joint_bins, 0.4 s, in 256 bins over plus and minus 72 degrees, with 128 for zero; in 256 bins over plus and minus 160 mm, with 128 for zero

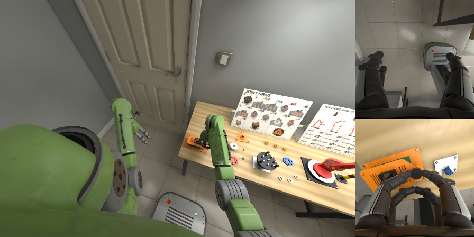R joints -23 4 39 61 134 130 -102, 503 -17 62, 0 1 -100, -22 -98 -1, 19, tips 19 -13 149, 18 22 149, -18 5 139, -18 -6 140. L joints 35 -40 89 65 61 -149 116, 355 395 165, 0 0 -100, 0 -100 0, 126, tips 18 74 147, 18 -74 147, -18 -74 147, -18 74 147. Torso joints 738. Base. Camera 103 31 798, 58 22 -79, 35 -94 0

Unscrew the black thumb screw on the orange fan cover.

129 126 131 128 128 129 98 8 128 128 128 128 128 128 128 128 128 128 128 128 128 128 129 127 129 127 129 255 128 128 128 128 128 128 128 128 128 128 128 128 126 128 128 128
